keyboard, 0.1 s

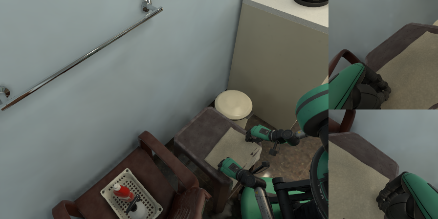R 324 1080 532, -22 97 10, -70 -23 67, 0, tips 15 49 122, 22 55 126, 4 48 124, -13 55 123, -30 56 111. L 185 1082 392, -10 97 22, 62 23 -75, 0, tips 16 -47 122, 23 -54 126, 5 -49 124, -13 -54 123, -29 -55 111. Camera 1611, -10 81 58, 99 12 0

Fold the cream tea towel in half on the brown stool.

R> a1 w1 k1 q1 z39 thumb 0 -2 0 middle 0 2 0 little 2 4 0 L> w1 z36 index 0 -2 0 middle -2 -2 0 little 1 2 0
